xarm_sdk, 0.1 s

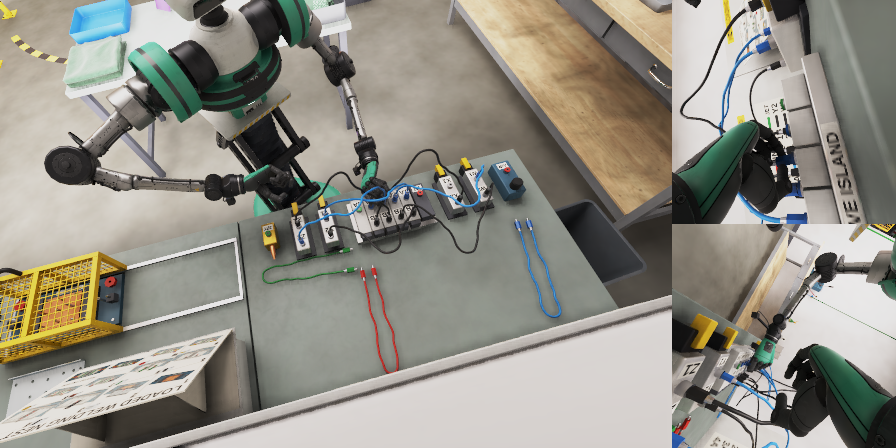R 370 -127 181, 91 33 -26, -35 94 0, 12, tips 17 28 107, 17 66 108, 6 43 74, -10 40 66, -21 39 59. L 570 89 79, 97 0 -26, -9 95 -31, 1, tips 14 -36 105, 19 -57 109, 7 -45 63, -11 -43 56, -22 -42 51. Base. Camera 900 -344 992, -38 26 -89, 69 71 -9
right.set_servo_cartesian([369.9, -127.5, 181.0, -179.8, 74.8, -159.6])
right.set_gripper_position(103)
right.move_thumb(17.0, 28.0, 106.8)
right.move_index(17.3, 66.0, 107.7)
right.move_middle(6.1, 43.3, 74.1)
right.move_ring(-9.7, 40.0, 66.3)
right.move_little(-21.3, 38.9, 59.5)
left.set_servo_cartesian([570.0, 89.3, 79.4, -129.5, 66.3, -126.8])
left.set_gripper_position(6)
left.move_thumb(14.4, -35.6, 105.3)
left.move_index(18.6, -57.5, 109.2)
left.move_middle(6.5, -45.0, 62.9)
left.move_ring(-10.5, -43.4, 55.6)
left.move_little(-22.2, -42.3, 50.8)
base.move(0.0, 0.0, 0.0)

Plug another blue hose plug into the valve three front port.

right.set_servo_cartesian([369.7, -127.2, 180.7, -179.8, 74.8, -159.6])
right.set_gripper_position(100)
right.move_thumb(16.9, 27.5, 106.8)
right.move_index(17.3, 66.2, 108.4)
right.move_middle(6.1, 43.5, 73.9)
right.move_ring(-9.7, 40.0, 66.4)
right.move_little(-21.1, 39.0, 59.0)
left.set_servo_cartesian([564.8, 90.3, 84.1, -129.3, 66.2, -126.6])
left.set_gripper_position(19)
left.move_thumb(14.4, -33.6, 105.3)
left.move_index(18.5, -58.5, 108.2)
left.move_middle(6.5, -45.0, 63.0)
left.move_ring(-10.7, -43.5, 55.2)
left.move_little(-21.8, -42.3, 51.0)
